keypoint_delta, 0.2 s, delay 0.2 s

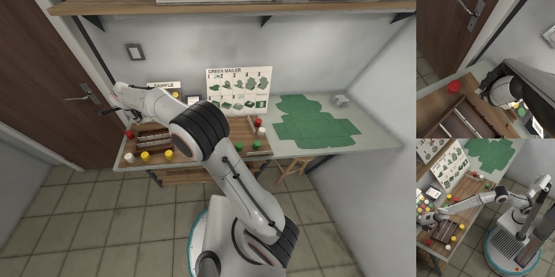R -397 585 560, 1 100 3, -47 -2 88, 0, tips 21 58 177, 34 76 178, 9 77 178, -14 60 80, -31 60 72. Camera 697, 0 81 59, 100 0 0

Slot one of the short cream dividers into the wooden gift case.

R533502470504499507494499500t501513496i498494498m500493497r500501500l500500500
